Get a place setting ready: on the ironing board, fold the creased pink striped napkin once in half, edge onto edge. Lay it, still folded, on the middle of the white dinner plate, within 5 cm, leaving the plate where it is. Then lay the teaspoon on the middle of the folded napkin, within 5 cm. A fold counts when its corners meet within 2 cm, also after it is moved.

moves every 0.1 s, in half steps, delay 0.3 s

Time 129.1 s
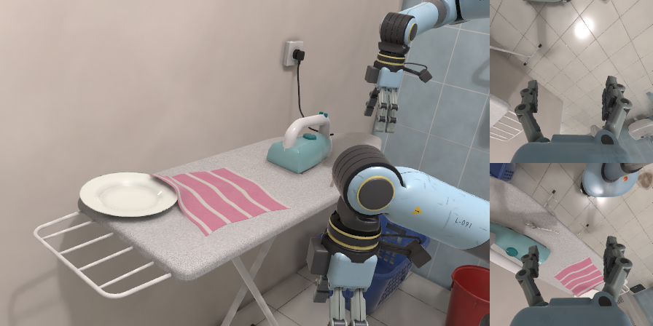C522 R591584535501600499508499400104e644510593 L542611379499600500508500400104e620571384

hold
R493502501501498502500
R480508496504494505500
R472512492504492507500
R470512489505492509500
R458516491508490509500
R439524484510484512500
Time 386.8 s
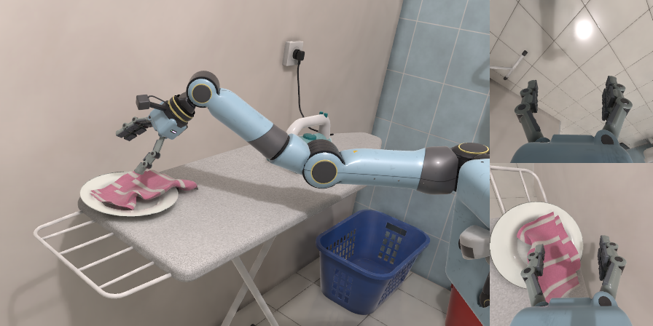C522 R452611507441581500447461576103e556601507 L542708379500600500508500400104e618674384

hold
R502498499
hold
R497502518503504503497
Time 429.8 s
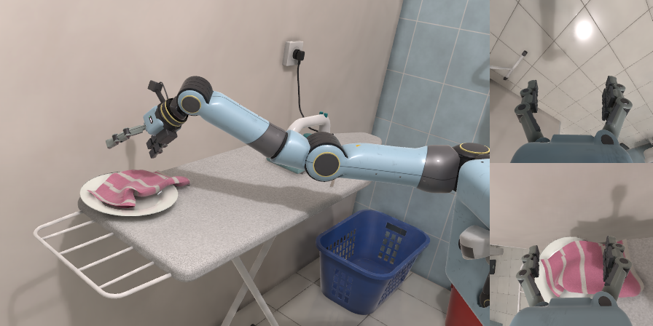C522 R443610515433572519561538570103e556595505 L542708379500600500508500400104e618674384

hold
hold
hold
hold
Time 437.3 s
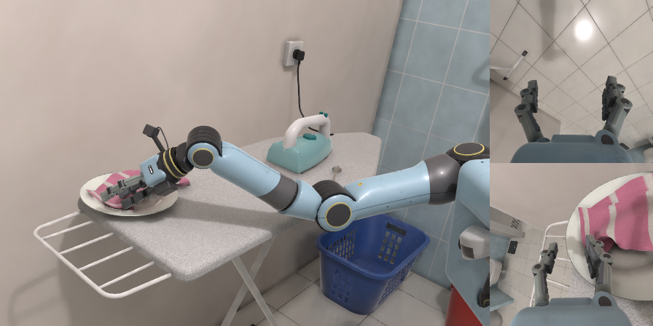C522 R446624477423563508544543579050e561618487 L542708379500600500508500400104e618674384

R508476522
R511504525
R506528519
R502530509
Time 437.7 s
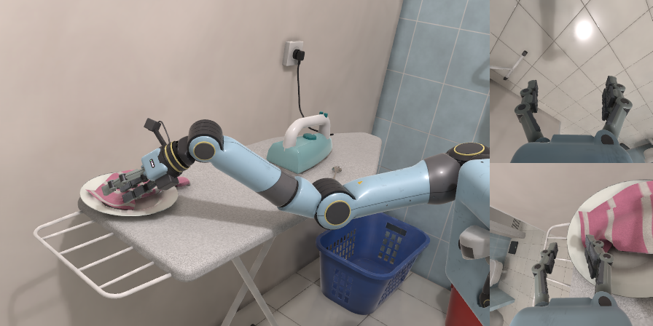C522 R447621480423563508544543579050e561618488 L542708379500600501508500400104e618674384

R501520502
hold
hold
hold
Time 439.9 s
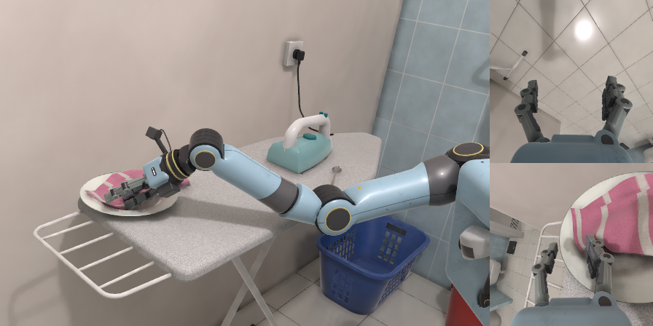C522 R447626480423563508544542579050e562621488 L542708379500600500508500400104e618674384

hold
R503502500
R504502502497500500500
R506502500
R507502502
R507502502
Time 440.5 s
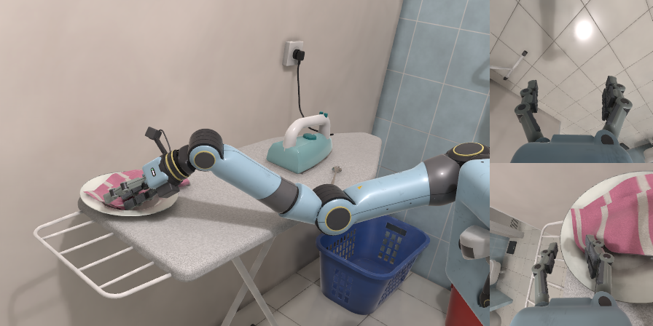C522 R447626479423563508544543579050e562622488 L542708379500600500508500400104e618674384

R507502502
R505502503
R507502502
hold
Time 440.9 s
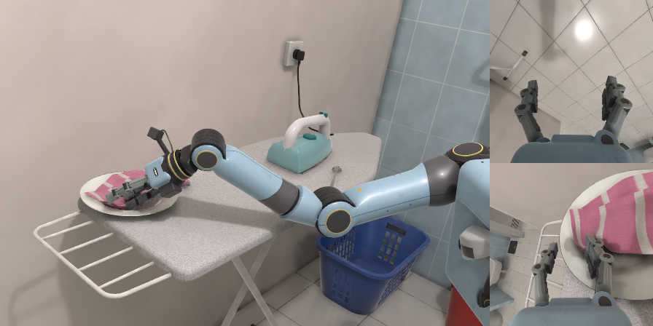C522 R448626480423563508543543579050e563623489 L542708379500600500508500400104e618674384

R503500500
hold
hold
R500476500
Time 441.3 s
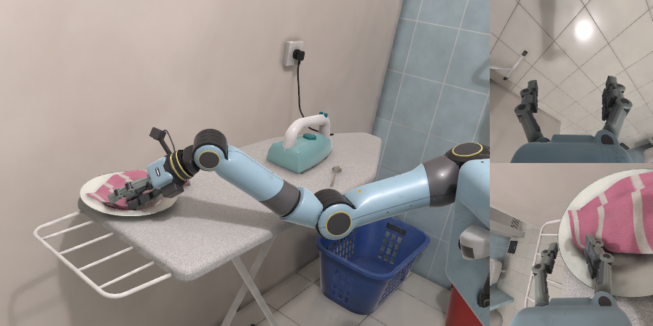C522 R449627480423563508543543579049e563624489 L542708379500600500508500400104e618674384

R500450503
R495430507
R489436515501498502495
R468454533507490505500
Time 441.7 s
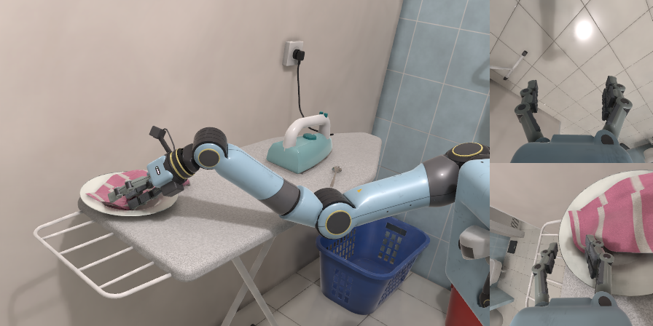C522 R448622480423563508544543579050e562622489 L542708379500600500508500400104e618674384

R450474552512484508494
R437488562514482509500
R439494561514482509500
R451506545511486509500
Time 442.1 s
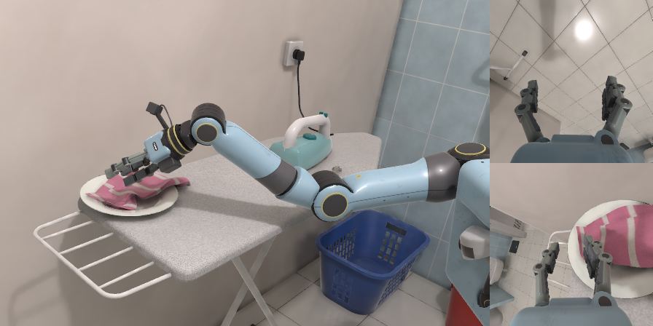C522 R441613487421561506537540584041e559612493 L542708379500600500508500400104e618674384

R465522530507492508500
R478536514503496503500
R485536505
R494524500
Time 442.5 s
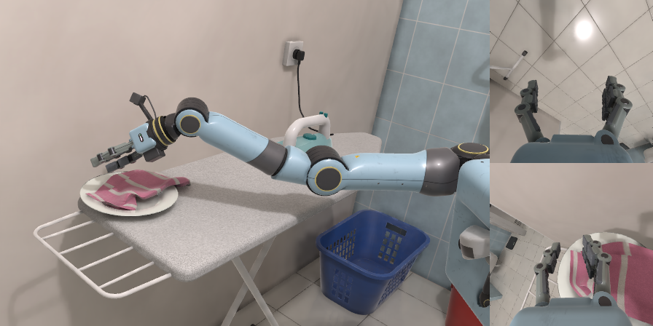C522 R432615495418557503528536589041e556602500 L542708379500600500508500400104e618674384

hold
hold
hold
hold
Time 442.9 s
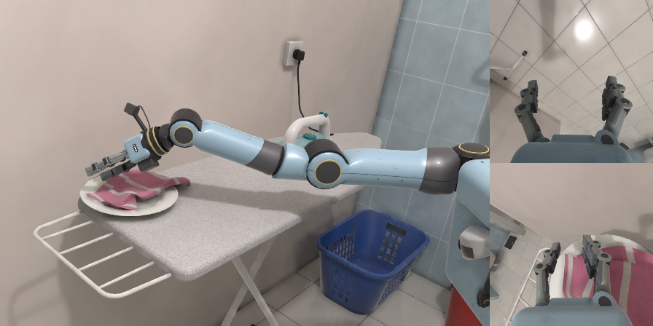C522 R430620496417556503527536589041e556600501 L542708379500600500508500400104e618674384

R500506497488504505509
R500514494481506509500
R500522497484506506500
R499518498493502504500
R500512500
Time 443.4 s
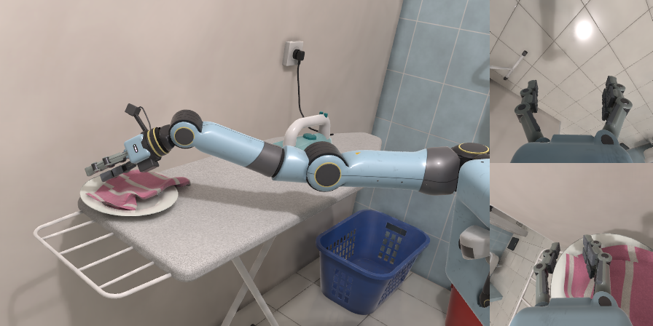C522 R430622495416554500528544585050e556604501 L542708379500600500508500400104e618674384

R501512502
R501506502
hold
hold
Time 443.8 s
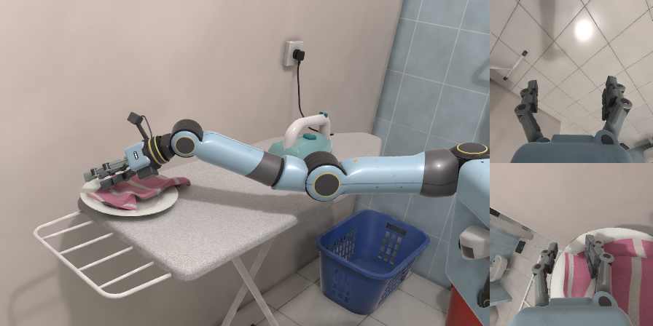C522 R430625495415553500528546584050e557608501 L542708379500600500508500400104e618674384

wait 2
R502500499
R502502499499500498500
hold
R501502502
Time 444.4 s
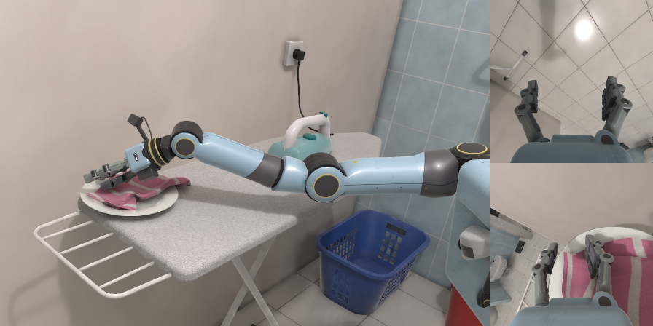C522 R430625495415553500528546584050e557608501 L542708379500600500508500400104e618674384

R501504502
R501506502
R500504500
R500504500
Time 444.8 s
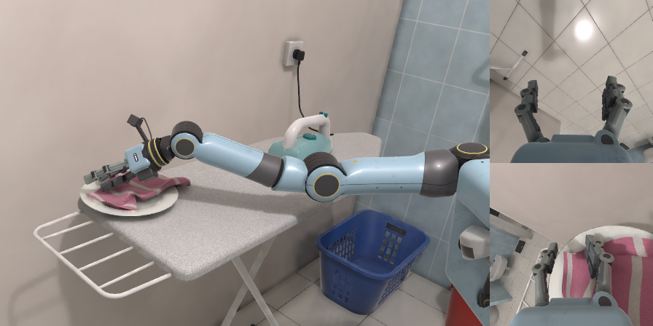C522 R430626495416554499529546584050e557608501 L542708379500600500508500400104e618674384

R500498500
hold
hold
hold
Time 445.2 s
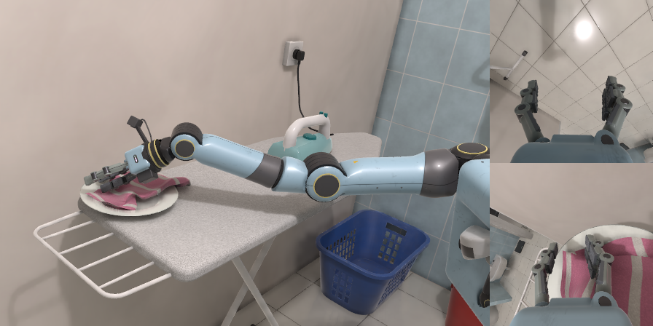C522 R430626495416554500529546584050e557608501 L542708379500600500508500400104e618674384

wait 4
R503500500
hold
R502500499
R499498496500500503500
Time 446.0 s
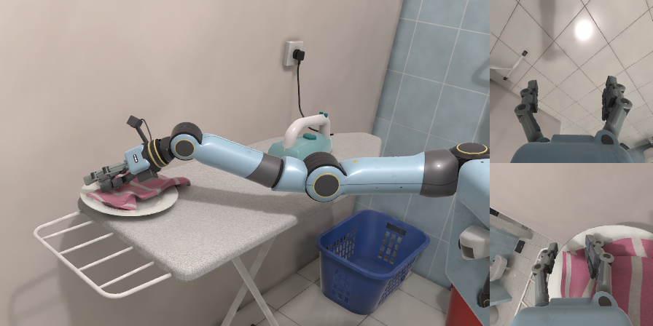C522 R430626495416554500529546584050e557608501 L542708379500600500508500400104e618674384

hold
R500500494498502501500
R499498496
R499496493497500503500
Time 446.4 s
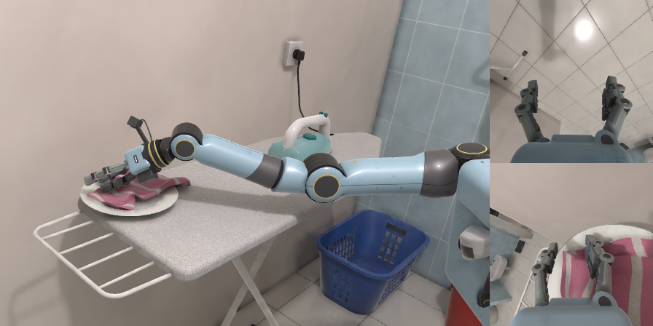C522 R430626495415553499528546584050e557609501 L542708379500600500508500400104e618674384

R498496494
R499498496497500503500
R500498497
hold
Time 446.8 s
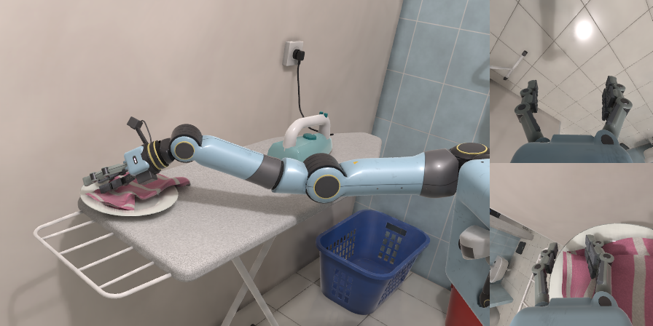C522 R430626494415552499528548583050e557609501 L542708379500600500508500400104e618674384

hold
hold
hold
R500500500499500498500
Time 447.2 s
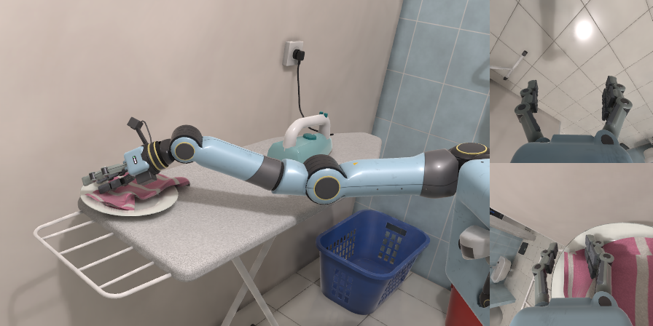C522 R430626493414551499528549583050e557609500 L542708379500600500508500400104e618674384

R500500497
hold
R499498496498500501500
R499496496
R498496494497500503500
R500496494
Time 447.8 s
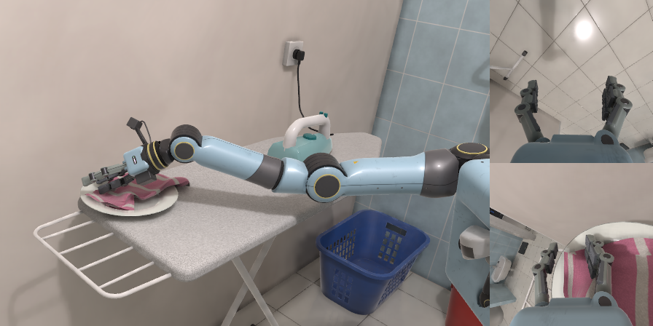C522 R430626493415552499528549582050e557608500 L542708379500600500508500400104e618674384

R499496496
R499496496498500501500
hold
hold
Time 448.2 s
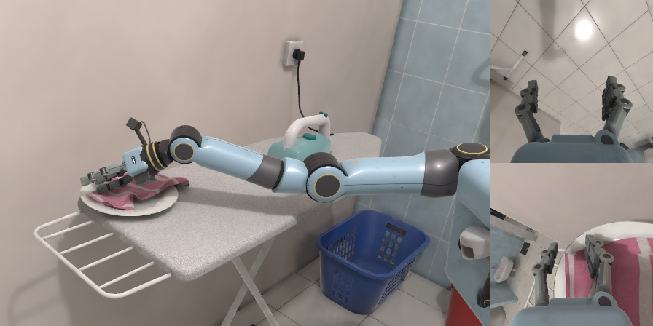C522 R429625492414551498528550582050e557608500 L542708379500600500508500400104e618674384

hold
hold
R502500499498500501500
hold
R501502502
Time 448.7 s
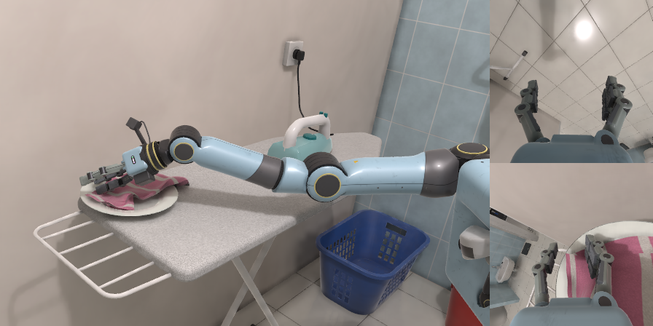C522 R429625491414551498528551581050e557607500 L542708379500600500508500400104e618674384

hold
hold
hold
R500498497498502501500
R499498496
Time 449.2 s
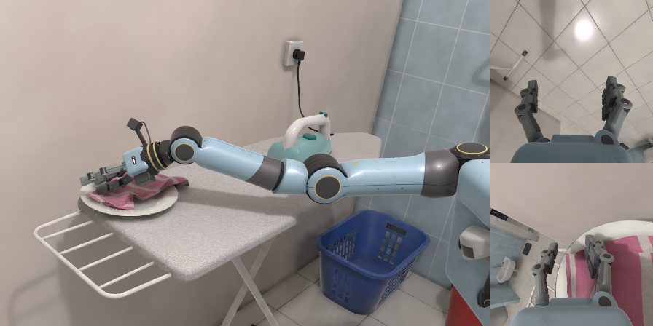C522 R429625491414550497528552581050e557608500 L542708379500600500508500400104e618674384

R499498493
R499498493498500501500
R499498493497500503500
hold
R499498496497500503500
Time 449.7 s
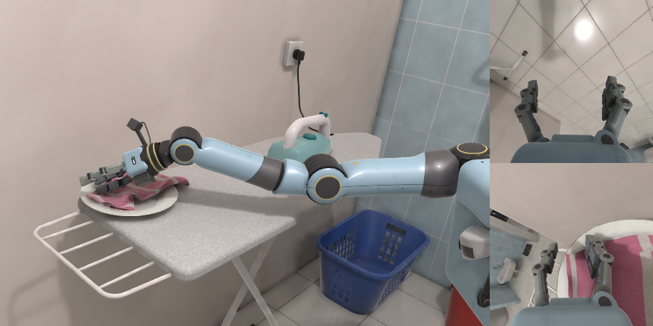C522 R429625490413550498528552580050e557608499 L542708379500600500508500400104e618674384

R500498494
hold
hold
hold
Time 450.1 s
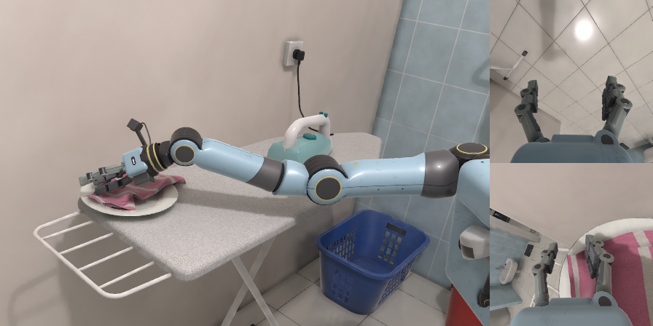C522 R429624490413548497527554580050e557609499 L542708379500600500508500400104e618674384

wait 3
R501502502
hold
R503500503
R505482503
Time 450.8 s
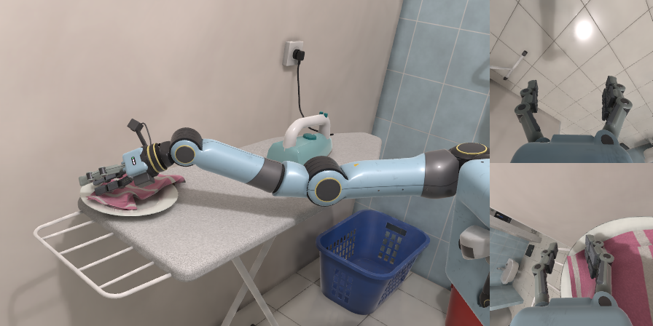C522 R429624489413548497527554580050e557609499 L542708379500600500508500400104e618674384

R507462502
R510446502
R512446505500500500508
R517452517499504496500
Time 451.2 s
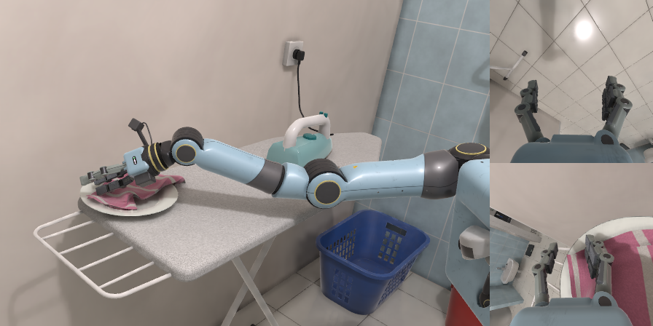C522 R430620490412548497527554579050e558611499 L542708379500600500508500400104e618674384

R523456530499508490523
R533466551498514483500
R542478567497520476530
R547484578499522472500
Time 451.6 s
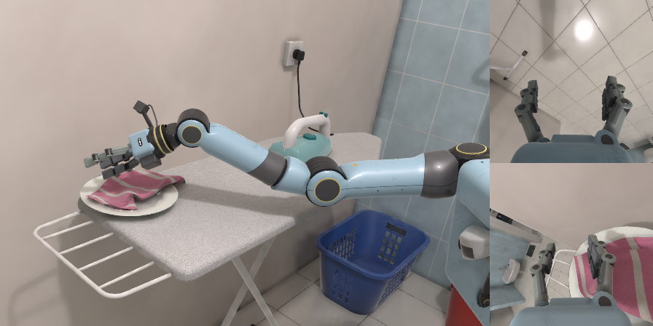C522 R433612493414551499531554578064e557609500 L542708379500600501508500400104e618674384

R547484578499522472519
R543486568499520474500
R533490553499516480500
R521496530499508487500
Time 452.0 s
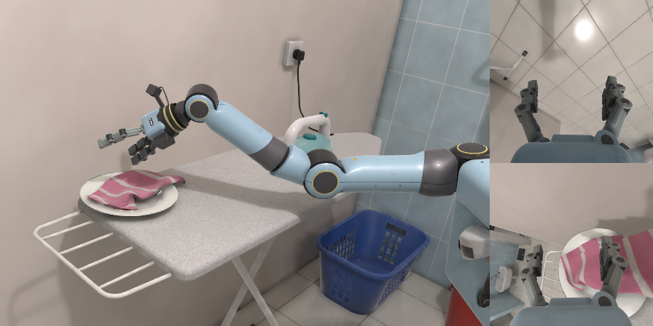C522 R442608507425565510550547573099e556605505 L542708379500600501508500400104e618674384

hold
hold
R500498500
hold
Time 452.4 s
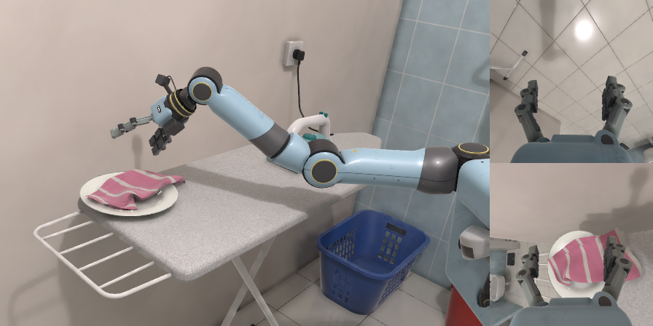C522 R446607514432572514559543568104e556602507 L542708379500600500508500400104e618674384

hold
R512514526497498497500
R524528556492496494500
R533538580489494491500
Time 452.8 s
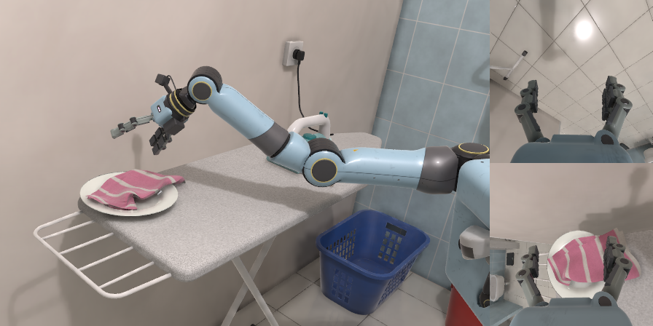C522 R446607514432572514559543569104e556601507 L542708379500600500508500400104e618674384

R533538580489494491500
R532534570491494492500
R527528559493496492500
R516516537496496495500
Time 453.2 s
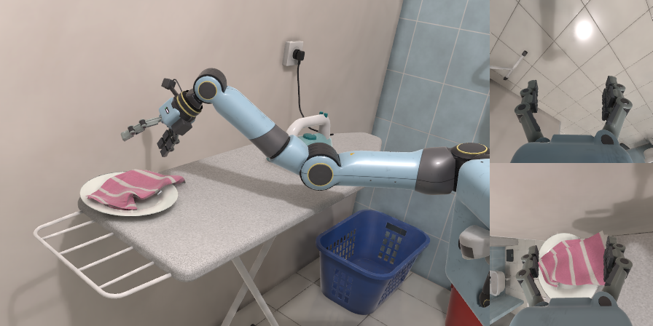C522 R451613527435576508559543568104e557608517 L542708379500600501508501400104e618674384

hold
hold
hold
hold
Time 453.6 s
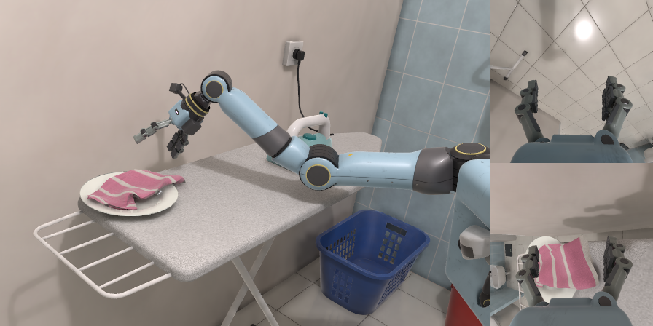C522 R455617535438578503559544568104e559611524 L542708379500600500508500400104e618674384

R486504478500502500484
R470510460498502501476
R468520454
R477526467500500503500
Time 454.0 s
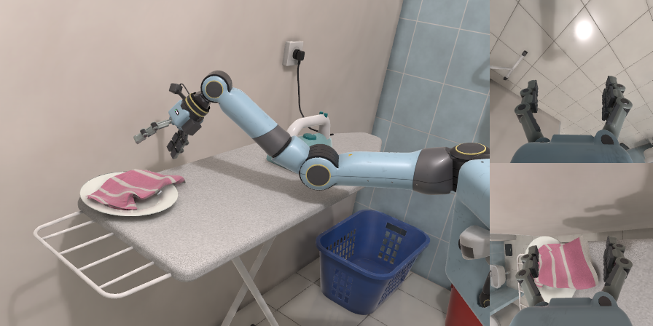C522 R454618534438578504559544568103e559611523 L542708379500600500508500400104e618674384

R488532484
R495532491
R500522497
hold
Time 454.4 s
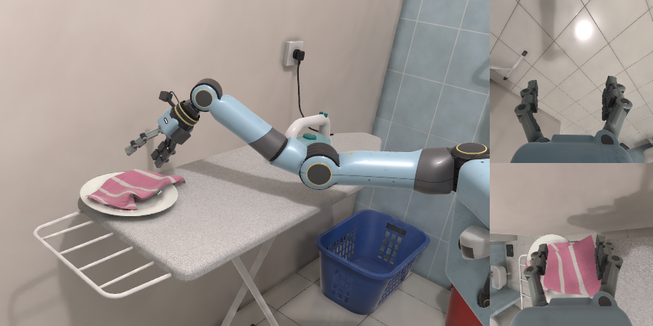C522 R449624527437578503559545567080e558609518 L542708379500600500508500400104e618674384

hold
R501498502
hold
hold
R501498502
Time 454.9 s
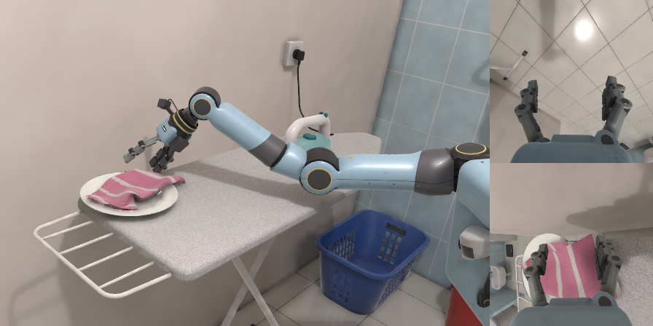C522 R449626527437577503559545567080e558611518 L542708379500600500508500400104e618674384

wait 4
R500500497498500501500
R500502497
R500504497
R500504500
R500504500
R501504502
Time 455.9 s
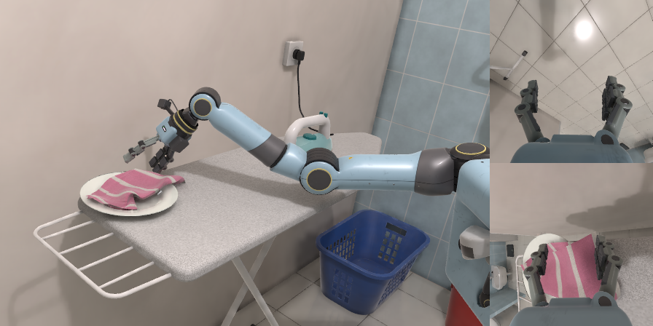C522 R449626527436577503558546567080e558612518 L542708379500600500508500400104e618674384

R503504500
R503504500
R500498500
R500498500
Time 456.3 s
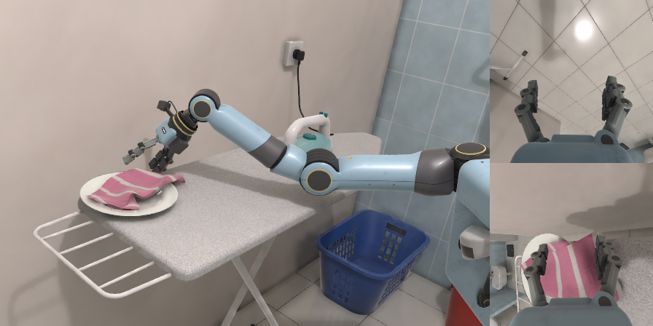C522 R449627527436577503558546567080e558613518 L542708379500600500508500400104e618674384

hold
hold
hold
hold
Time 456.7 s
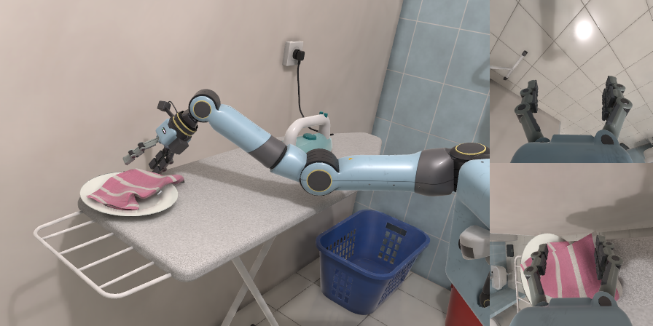C522 R449627527437577503558546567080e558612518 L542708379500600500508500400104e618674384

R503498500
R507500499
R507500499501500502500
R507500499
R507500499
R507500499
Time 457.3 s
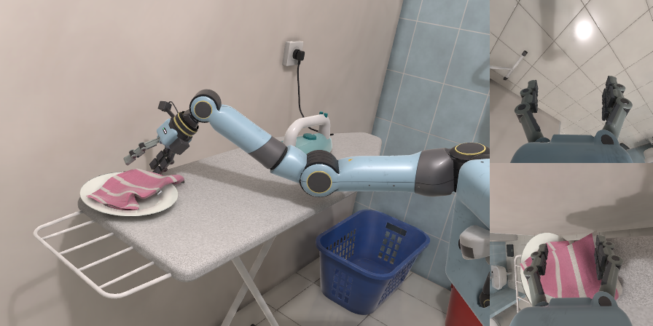C522 R450627527436577503558546567080e559614519 L542708379500600500508500400104e618674384

R507500499
hold
R504500499
hold
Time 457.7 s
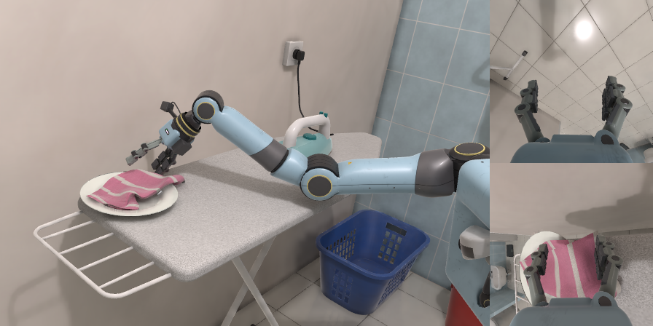C522 R451627526436577503558546567080e559616519 L542708379500600500508500400104e618674384

hold
hold
R501482502499500498500
R503466503499500498511
R507456515499500498500
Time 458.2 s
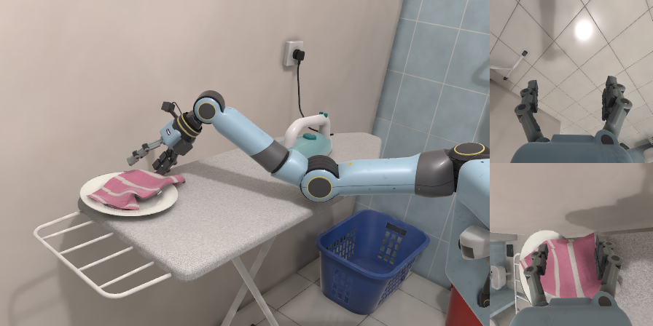C522 R451627526436577503558545567080e559617519 L542708379500600500508500400104e618674384

R514462528500498497524
R517470541
R518476542500498497500
R514486528500500497500
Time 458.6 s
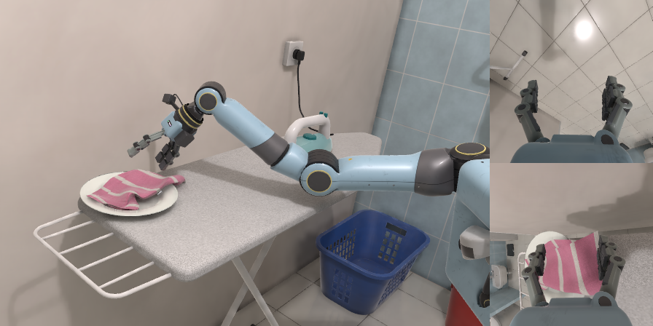C522 R452620529437578503559545567099e558612520 L542708379500600501508500400104e618674384

R506492513
hold
hold
hold
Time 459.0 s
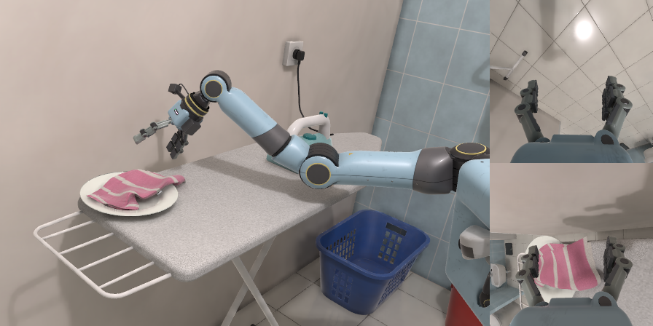C522 R455617535438579503559544568104e559610524 L542708379500600500508500400104e618674384

R503500473501500502488
R505502451501502504476
R507508438
R505514448500502503500
R505520466
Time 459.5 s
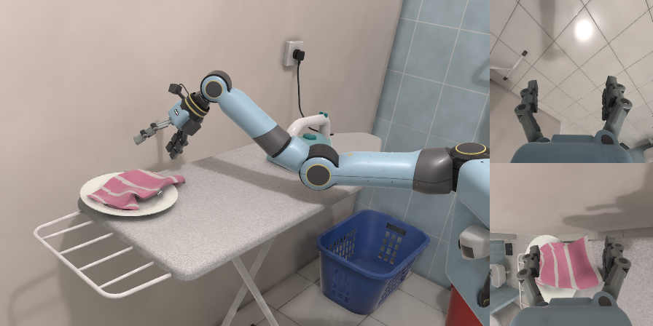C522 R455618529437578503559545568084e559613522 L542708379500600500508500400104e618674384

R503526482
R500530494
R499528498
R500518500
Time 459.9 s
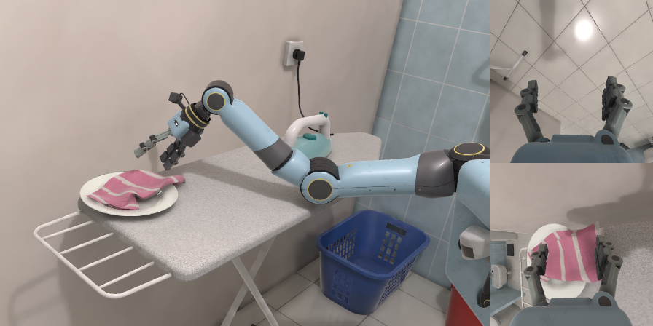C522 R456622523437577504559545567080e560619517 L542708379500600500508500400104e618674384

hold
hold
hold
hold
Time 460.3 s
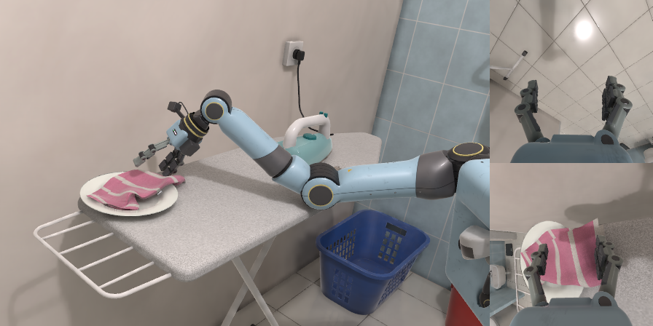C522 R456625523437577504559545567080e560621517 L542708379500600500508500400104e618674384

hold
R502498499
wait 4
R502502499498498501500
hold
R501504502
hold
R501504502
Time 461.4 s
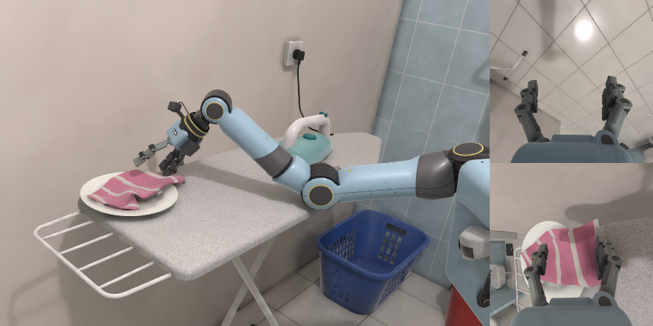C522 R456626522436577503558546568080e561622518 L542708379500600500508500400104e618674384

hold
hold
R502500499
R502502499
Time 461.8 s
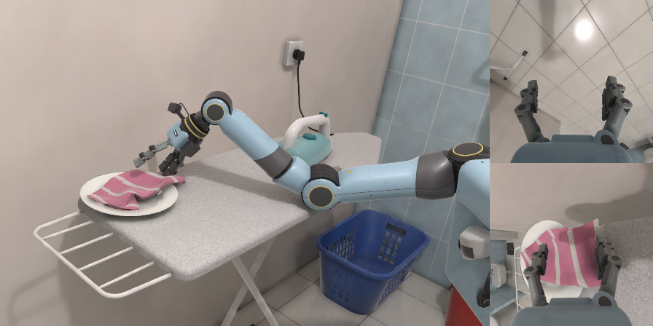C522 R456626523436577503558546568080e561622518 L542708379500600500508500400104e618674384

hold
R500498500
hold
hold
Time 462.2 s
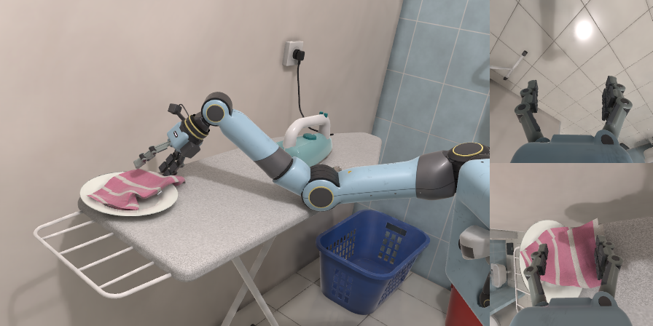C522 R456627523436577503558546568080e561622518 L542708379500600500508500400104e618674384

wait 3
R502500499500498497500
R503502497499498493500
R505502496498498491500
R505500496496496493500
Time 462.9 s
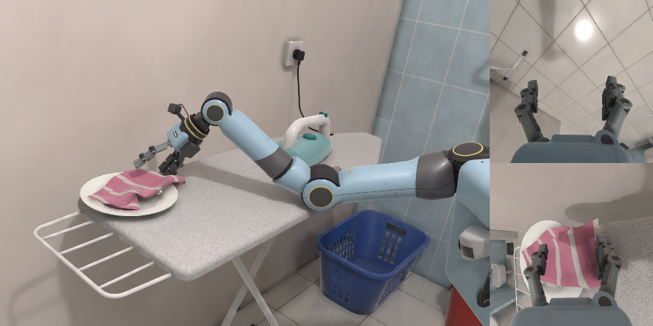C522 R456627522437577502558545568080e561622518 L542708379500600500508500400104e618674384

R505500496496496493500
R506500498498496491500
hold
hold
